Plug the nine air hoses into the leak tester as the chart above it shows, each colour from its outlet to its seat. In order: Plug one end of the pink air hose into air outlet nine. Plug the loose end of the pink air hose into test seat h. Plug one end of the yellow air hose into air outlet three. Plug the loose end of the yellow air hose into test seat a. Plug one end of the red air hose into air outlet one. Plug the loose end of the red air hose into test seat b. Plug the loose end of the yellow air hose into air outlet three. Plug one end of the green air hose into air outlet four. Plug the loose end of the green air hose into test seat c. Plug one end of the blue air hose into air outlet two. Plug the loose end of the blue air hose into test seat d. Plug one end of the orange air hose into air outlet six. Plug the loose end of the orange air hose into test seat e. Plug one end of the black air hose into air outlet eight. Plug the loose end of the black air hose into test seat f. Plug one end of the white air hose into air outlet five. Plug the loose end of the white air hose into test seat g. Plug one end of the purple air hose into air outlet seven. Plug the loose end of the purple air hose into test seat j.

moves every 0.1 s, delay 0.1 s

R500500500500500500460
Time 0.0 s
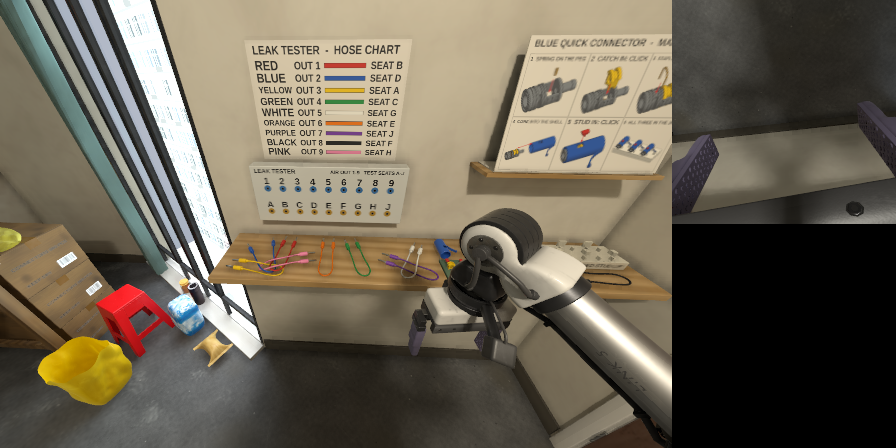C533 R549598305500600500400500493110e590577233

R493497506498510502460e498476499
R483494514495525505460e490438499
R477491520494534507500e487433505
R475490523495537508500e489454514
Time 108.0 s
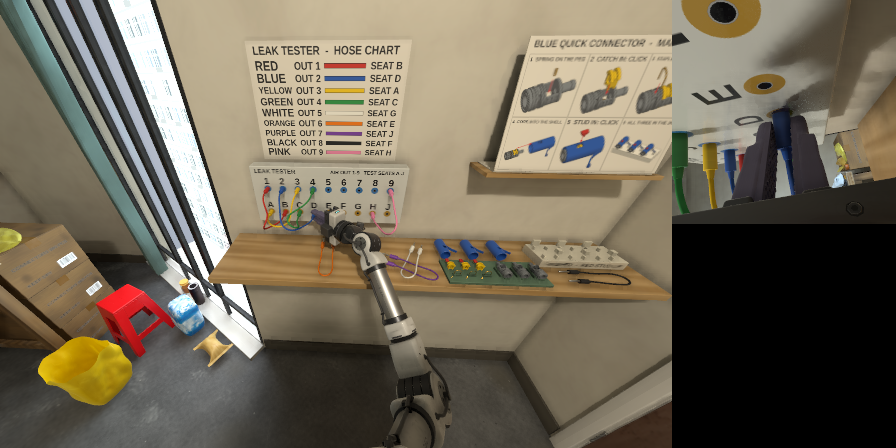C533 R480596417429500571500600500013e546639300

hold
R500500504501501500514
R500500501
R499500500
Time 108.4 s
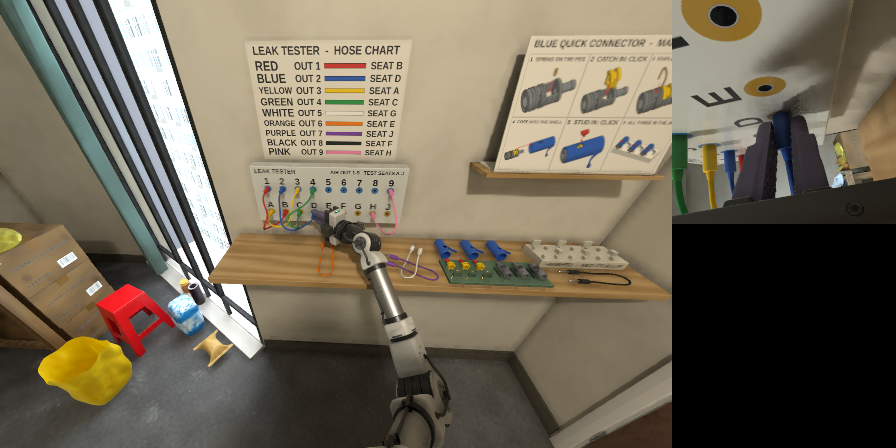C533 R480596417429500571500600500013e546639300

hold
hold
R502501497500500499500
R512505480501502492500
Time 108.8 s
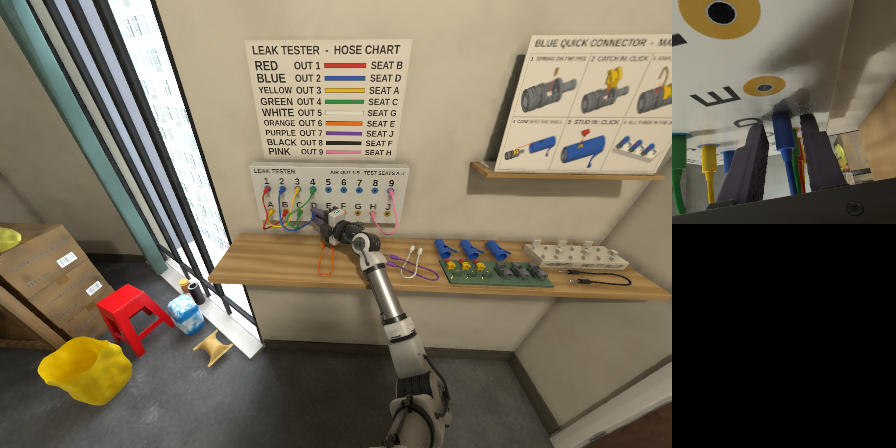C533 R479596417430499571500600501027e546639300

R520509463502504483500
R515512460503505474500
R505515466504505468500
R501516470504506466500e519490489
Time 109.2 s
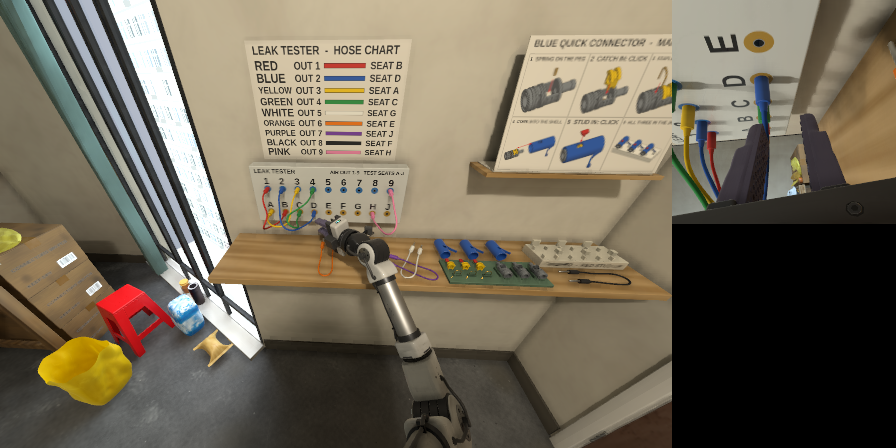C533 R485600403437516576529596504027e552642291

R501516472504506466496e518487493
R501516477504506465500
R501518485504506466500
R501519493504506466506
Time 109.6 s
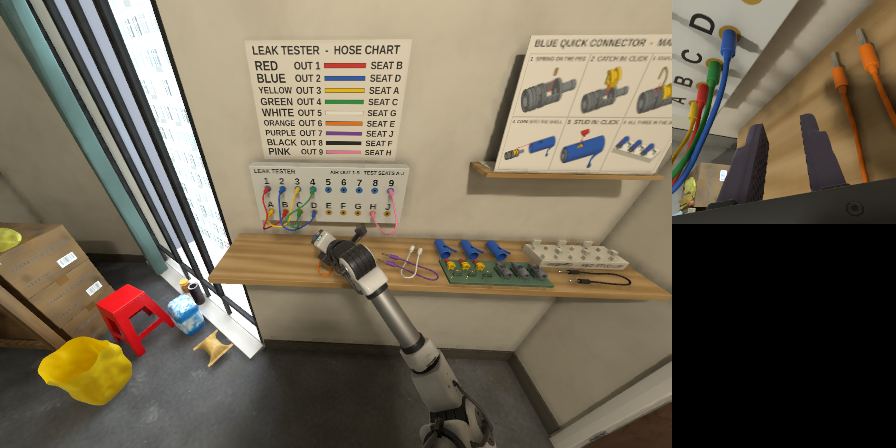C533 R486607392459538583573568505023e559637288

R501519499504506466500e506478517
R501520506504507466500e502476522
R500520511504507468500e499473526
R499517512503505474500e507455527
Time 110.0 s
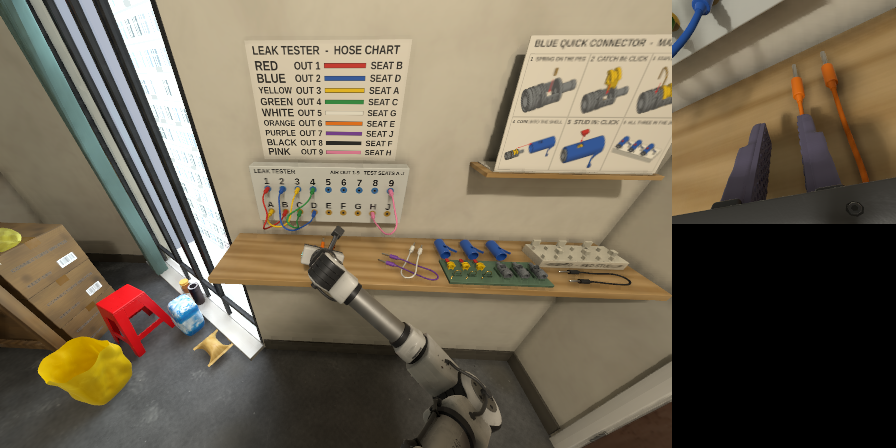C533 R486616393489546588597523500023e561629294

R500513509502503482500e515437524
R502506505501502491500e511451515
hold
hold
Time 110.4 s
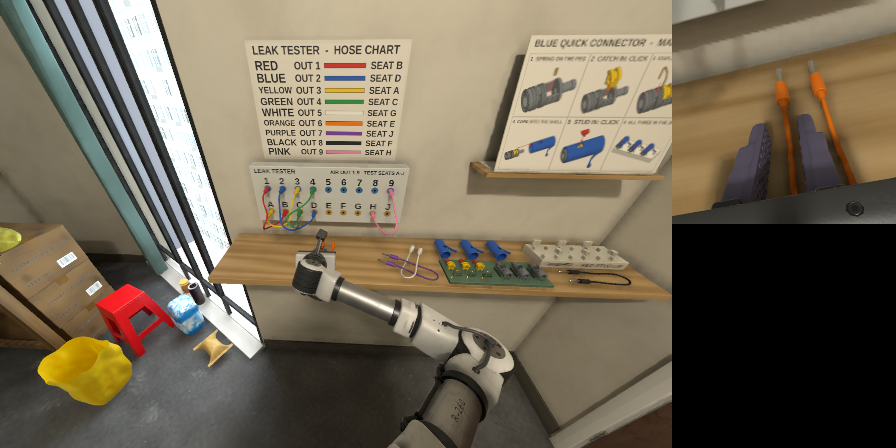C533 R487620396504543590600500496023e565608304

hold
R500501512498499500500
R501503524496499500500
R502504527495499500500
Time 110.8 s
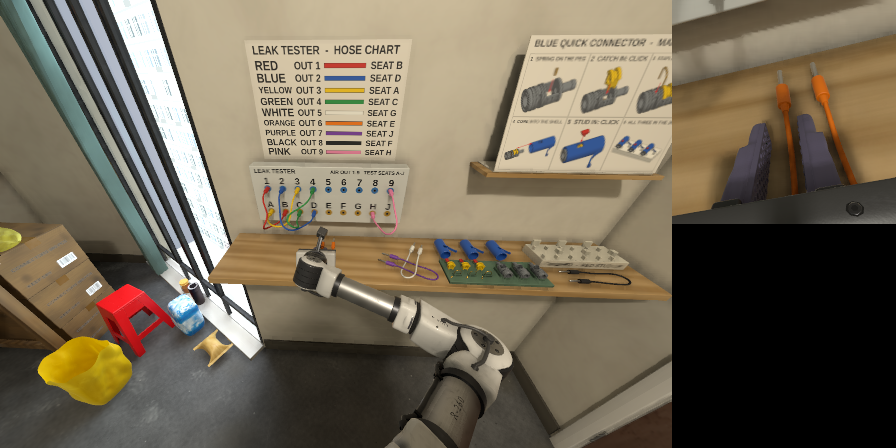C533 R487621400503545589600500497023e564607305

R502505525496499501500
R501506520498500500500
R500508516499500500500e495497506
R500508513e496499504
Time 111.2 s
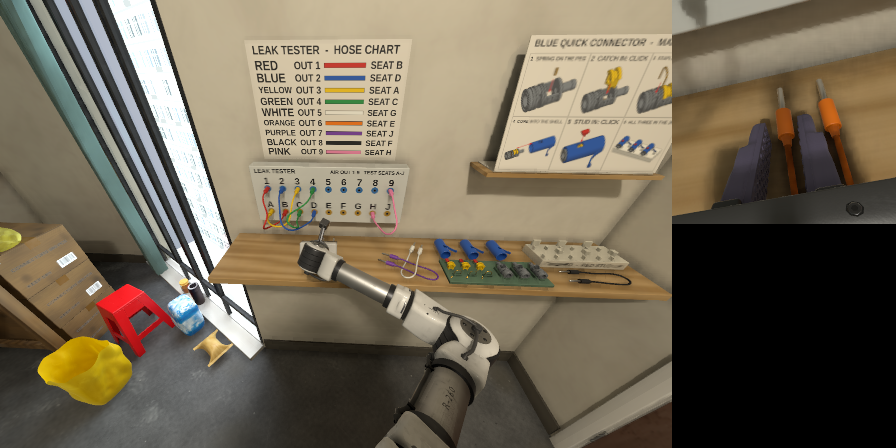C533 R487623409502550587600500497023e561605309

R501507512500500500477
R500505507
R500502502
hold
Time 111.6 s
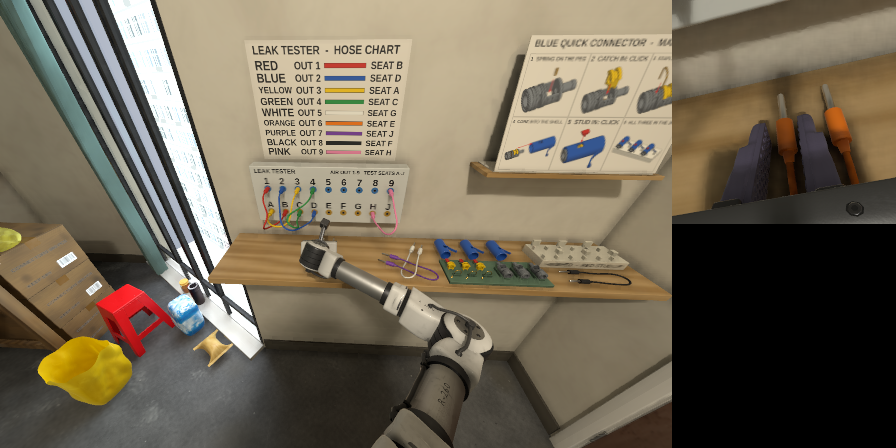C533 R487626414502550587600500498021e559606311

hold
hold
R503497498
R515486488
R528472478
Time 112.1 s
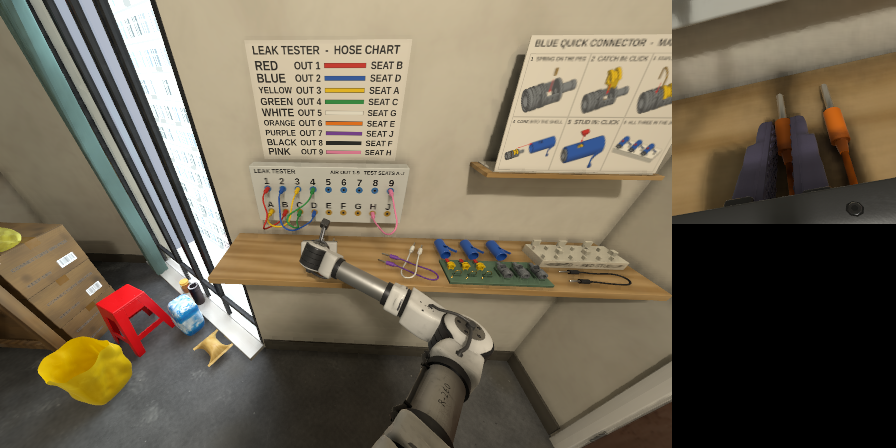C533 R488626413502550587600500497012e560605310

R530461477
R524454481e521474483
R514449487e512468493
R507445492e505466500
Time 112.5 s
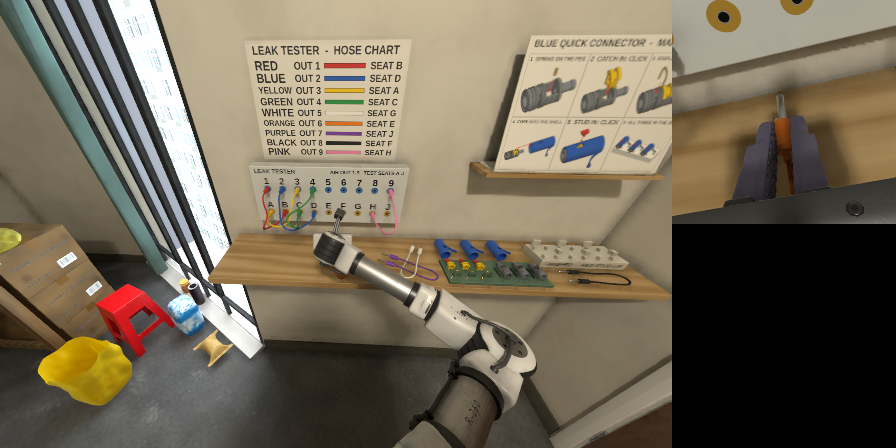C533 R499610404502550587600500498012e570598302

R503443495
R503444496
R503444496500501500500
R504445495
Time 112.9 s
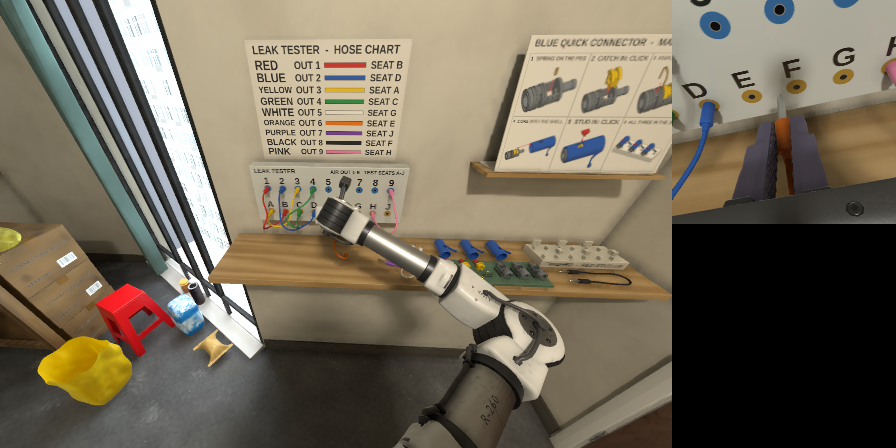C533 R501585402502550587600500498012e571584302

R505451496
R505462499
R505492504
R504522508
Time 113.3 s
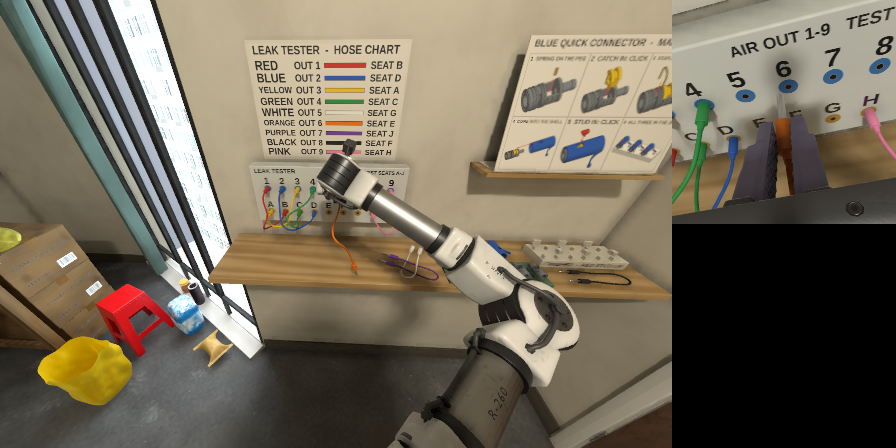C533 R503565400503550586600500497012e570572303

R504528514
R503519517
R501509511
hold
